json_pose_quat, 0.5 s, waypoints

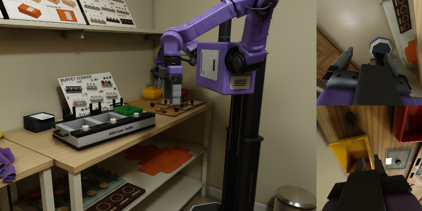R 177 -802 121, 5 -5 -100, -70 71 -7, 30. L 441 340 270, 0 0 -100, 0 -100 0, 94. Base. Camera 739 1235 472, -26 -94 -24, -96 26 1
{"right": {"position": [0.177, -0.802, 0.121], "rotation": [0.011, -0.377, 0.926, -0.033], "gripper": 0.030}, "left": {"position": [0.441, 0.340, 0.270], "rotation": [0.000, -1.000, 0.000, 0.000], "gripper": 0.094}, "base": [0.000, 0.000, 0.000]}

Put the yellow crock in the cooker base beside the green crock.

{"right": {"position": [0.183, -0.804, 0.083], "rotation": [0.011, -0.376, 0.926, -0.028]}}
